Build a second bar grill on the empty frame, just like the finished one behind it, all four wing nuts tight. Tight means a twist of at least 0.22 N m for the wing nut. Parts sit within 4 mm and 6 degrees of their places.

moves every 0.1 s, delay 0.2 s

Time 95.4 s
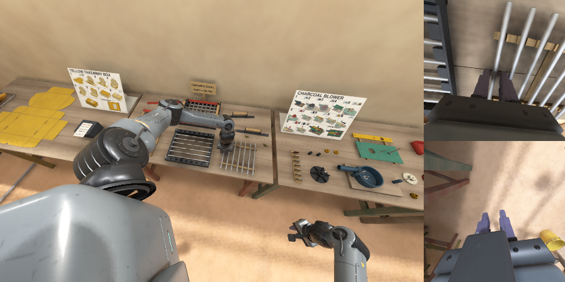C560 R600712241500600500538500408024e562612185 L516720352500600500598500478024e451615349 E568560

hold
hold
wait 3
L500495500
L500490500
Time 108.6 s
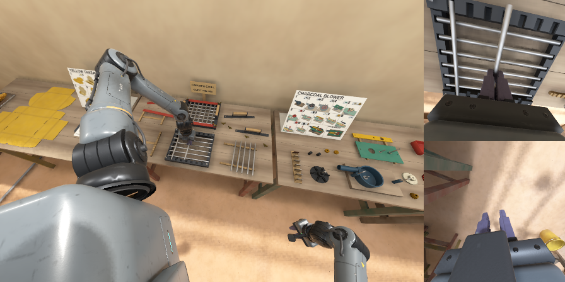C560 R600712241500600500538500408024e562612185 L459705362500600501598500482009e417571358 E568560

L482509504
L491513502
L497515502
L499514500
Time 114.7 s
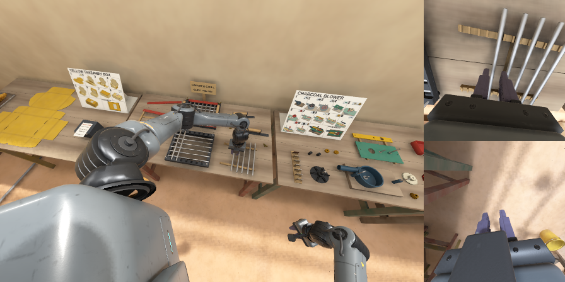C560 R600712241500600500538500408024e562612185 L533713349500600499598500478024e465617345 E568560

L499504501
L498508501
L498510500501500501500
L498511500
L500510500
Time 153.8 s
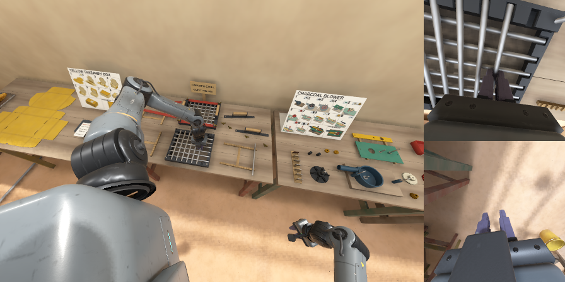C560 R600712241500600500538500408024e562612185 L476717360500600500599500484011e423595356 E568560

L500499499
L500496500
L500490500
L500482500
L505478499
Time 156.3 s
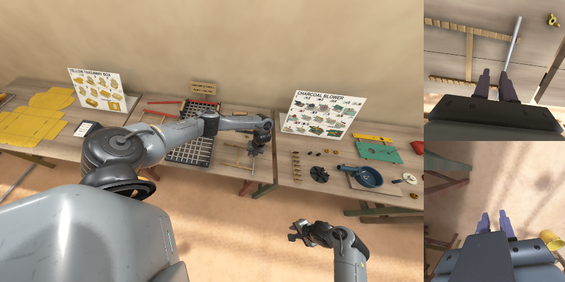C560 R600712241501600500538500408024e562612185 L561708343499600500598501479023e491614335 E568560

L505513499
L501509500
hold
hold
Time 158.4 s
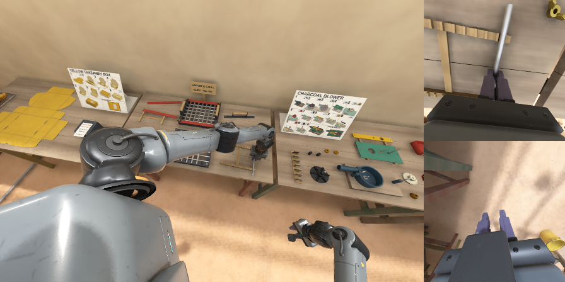C560 R600712241500600500538500408024e562612185 L566720342500600501597500478009e507612317 E568560

hold
L502495501500500499500e497498507
L501490500e493496514
L499483501500500501500e488494522
L498476500e486493526
L497473500
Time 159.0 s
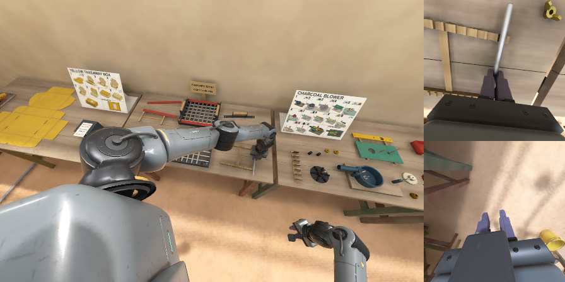C560 R600712240500600500538500408024e562612185 L567718342501600501597499478009e506612320 E568560

L494474501
L482483504
L469491507500499500500
L459497509
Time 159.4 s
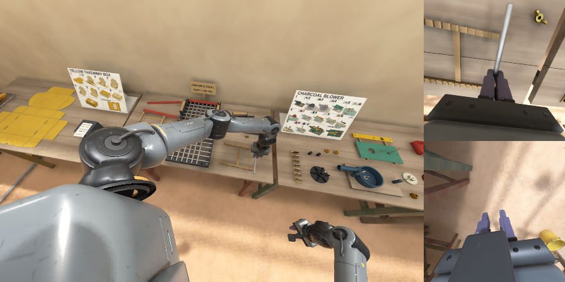C560 R600712241501600500538500408024e562612185 L565707342500600501597500478009e499609331 E568560

L456499510499499500500e457499528
L455500509e457496525
L455501509
L455501510500499500500
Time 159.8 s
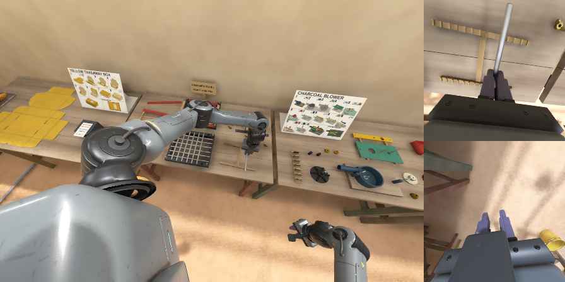C560 R600712241500600500538500408024e563612185 L549705346500600501598500479009e481609344 E568560

L454500510
L453498510500499500500
L453498509499499500500
L453498508499499500500
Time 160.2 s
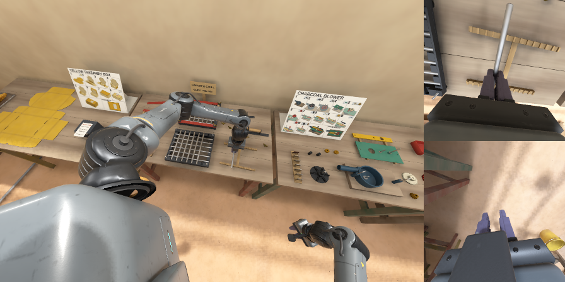C560 R600712241500600500538500408024e562612185 L529705350501600501598500480009e461607353 E568560

L454498508
L454499509500499500500
L454499510
L457500510500499501500
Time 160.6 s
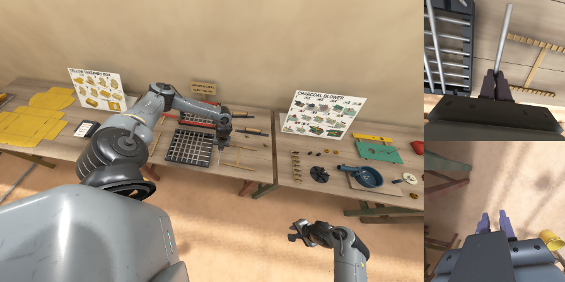C560 R600712241500600500538500408024e562612185 L508705353501600500598499481009e443600357 E568560

L463502509
L474506506
L484511505
L492514503
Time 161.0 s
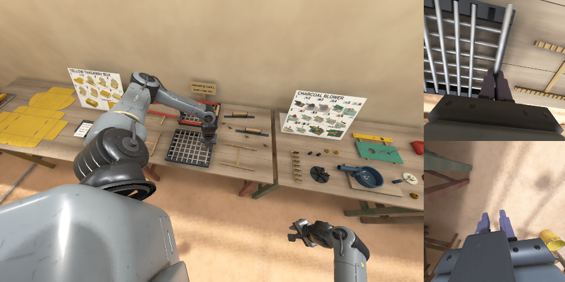C560 R600712241500600500538500408024e562612185 L491705357500600501599500483009e430591359 E568560

L496515501
L499513501
L500510501
L500505500
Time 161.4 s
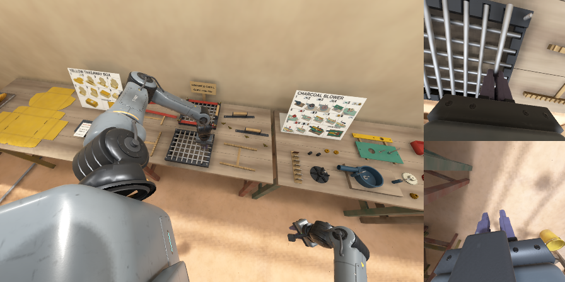C560 R600712241500600500538500408024e562613185 L484711358500600500599500483009e429592358 E568560

hold
hold
hold
hold
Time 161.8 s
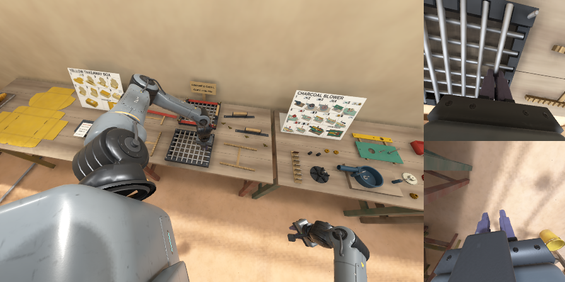C560 R600712241500600500538500408024e562613185 L484714359500600501599500483009e430594358 E568560

L501501500
L501503500500499499500
L501504500
L500504500500500500500
L501504500
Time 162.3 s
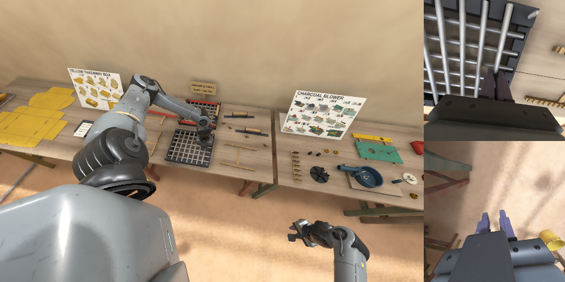C560 R600712241500600500538500408024e562613185 L484715359500600501599500484009e430594358 E568560

L501503500
L500502500
L500502500
L501502500
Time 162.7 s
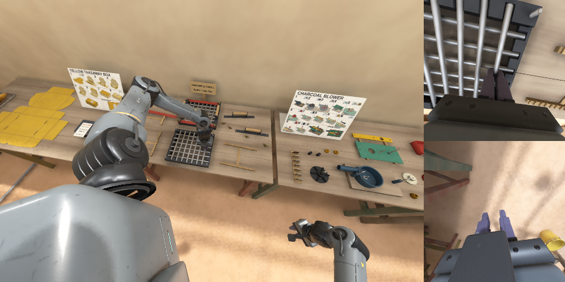C560 R600712241500600500538500408024e562613185 L485716359500600501599500483009e430595358 E568560

L501502500
hold
hold
L500501500500500500514
L500501500500500500508
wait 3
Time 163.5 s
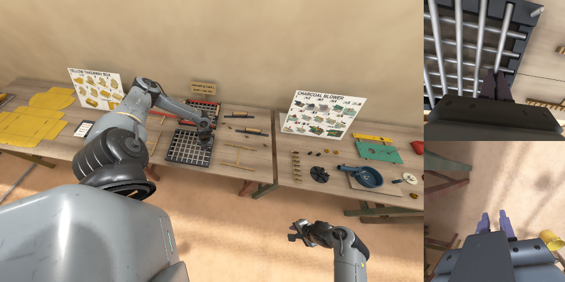C560 R600712241500600500538500408024e562613185 L485717358500600501599500483009e431596357 E568560

hold
L499498500
L499494499
L500487499
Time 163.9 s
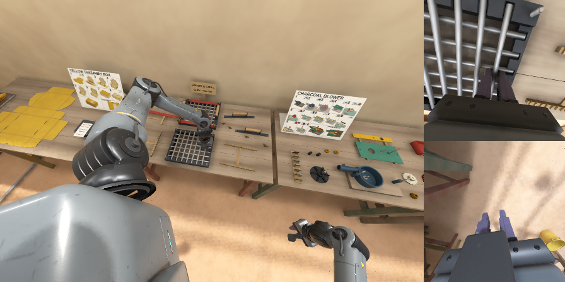C560 R600712241500600500538500408024e562613185 L485717358500600501599500483017e431596357 E568560

L501480500
L498476502500501500505
L490476506500504500500
L479481511500508500506
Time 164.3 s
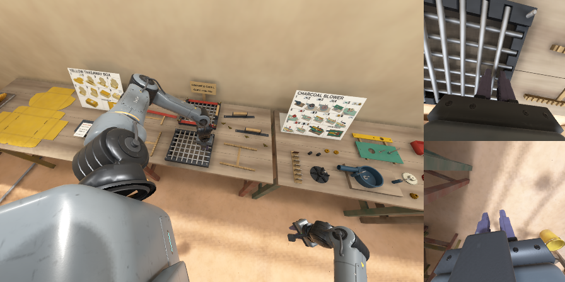C560 R600712241500600500538500408024e562613185 L485712358500600501599500483017e429593358 E568560

L469487516500513500500
L464491521500516500510
L462491523499516500500
L462491524499516500504
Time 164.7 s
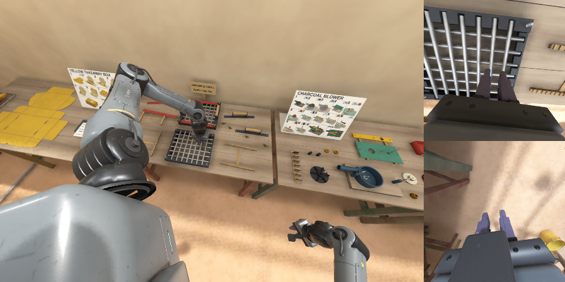C560 R600712241500600500538500408024e562613185 L479704362501600501597500475019e422582359 E568560

L463491525500516500500
L463492524500516500505
L463493523500516500500
L463493521500516500504
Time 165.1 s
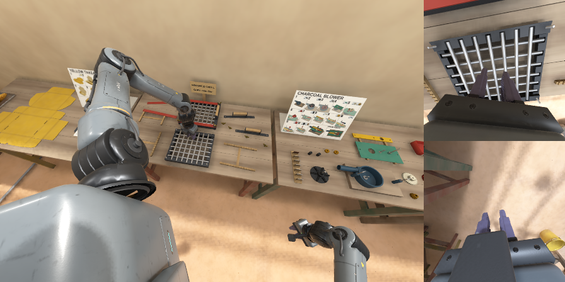C560 R600712241500600500538500408024e562613185 L460699373501600500586500449031e416571358 E568560

L464492521500516500500
L466492520500515500503
L469493518500513500500
L475495514500510500500
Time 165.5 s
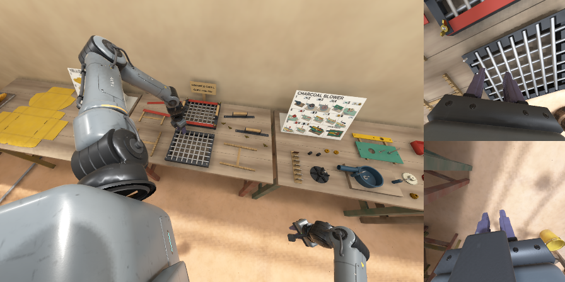C560 R600712241500600500538500408024e562613185 L444696383501600500571500429040e413562356 E568560

L484497509500506500500
L492499505500503501500
hold
L500500500500500500504
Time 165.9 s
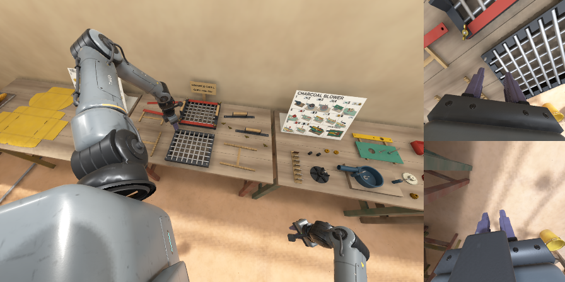C560 R600712241500600500538500408024e562612185 L433694389501600500559499419043e412559356 E568560

hold
hold
hold
L500500500500500500504
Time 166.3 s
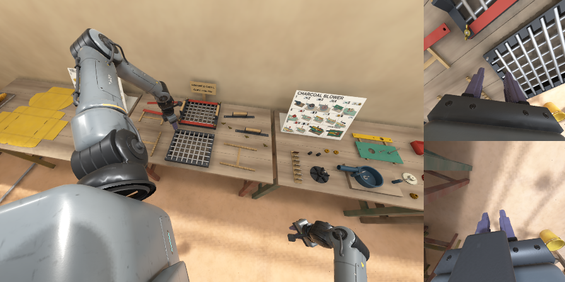C560 R600712241500600500538500408024e562613185 L432693389500600500558500419043e412559356 E568560

L500500500500500500497
hold
hold
hold
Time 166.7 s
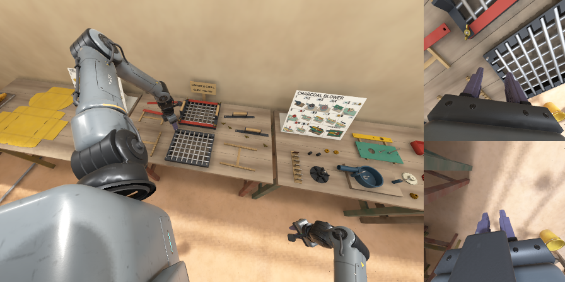C560 R600712241500600500538500408024e562613185 L432693389500600500558500419047e412559356 E568560

R500501500
R500503500e500503500 Le498501499
R500505500e500506500
R500506500e500507499 Le498501498
R500507500e500507499 Le498500498
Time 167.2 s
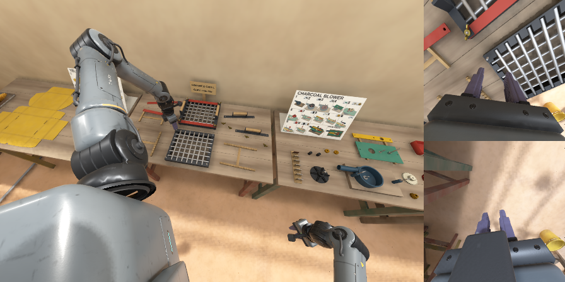C560 R600713241501600500538500408024e562613185 L432693389500600500558500419044e412559356 E568560

R500509500e500509500 Le498501498
R500511500e500510500 L500499500e498501497
R500512500e500512500 Le498501497
R500512500e500513499 Le498502496
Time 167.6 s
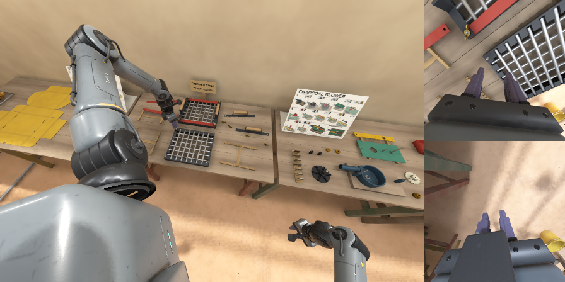C560 R607712243501600500538500407024e569613188 L441690393500600500557500418044e419556358 E568560

R500514500e500514499 Le497502496
R500516500e500516500 Le497503495
R500516500e500517500 Le497503495
R500517500e500518499 Le497503494
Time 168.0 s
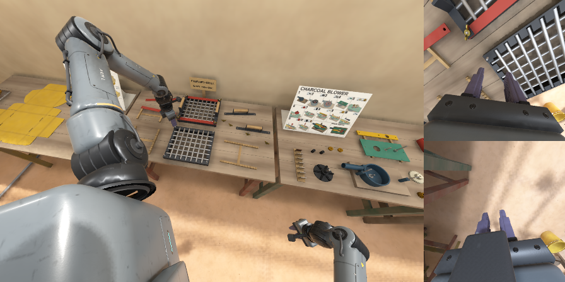C560 R604714239500600500538500407024e566614184 L438686389500600500557500418044e415553353 E568560

R500519500e500518500 Le497504494
R500520500e500519500 Le497504493
R500520500e500520500 Le497505493
R500520500e500520500 Le497505493
